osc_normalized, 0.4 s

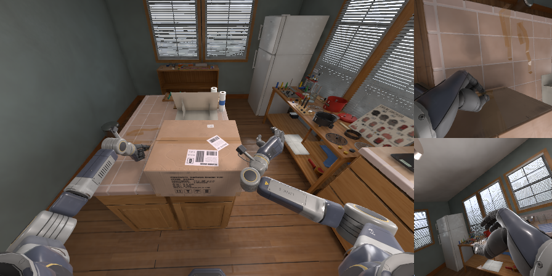R 584 -260 1285, 97 -16 -20, 0 -79 62, 45, tips 15 17 124, 21 77 125, 4 77 125, -12 77 122, -28 79 109. L 674 342 1105, 71 -55 -44, -1 -63 77, 0, tips 19 -43 123, 16 -56 125, 7 -45 63, -10 -43 56, -22 -42 51. Base. Head 0 41. Camera 117 0 1673, 75 0 -66, 0 -100 0

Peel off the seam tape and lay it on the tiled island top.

[0.000, -0.002, -0.001, 0.000, 0.000, 0.000, 0.06, 0.000, 0.000, 0.000, 0.000, 0.000, 0.000, 0.000, 0.000, 0.000, 0.000, 0.000, 0.000, 0.000, 0.000, 0.000, 0.000, 0.083, 0.115, 0.438, -0.006, 0.004, 1.00, 0.000, 0.000, 0.000, 0.000, 0.000, 0.000, 0.000, 0.000, 0.000, 0.000, 0.000, 0.000, 0.000, 0.000, 0.000, 0.000, 0.000, 0.000, 0.000, 0.000]
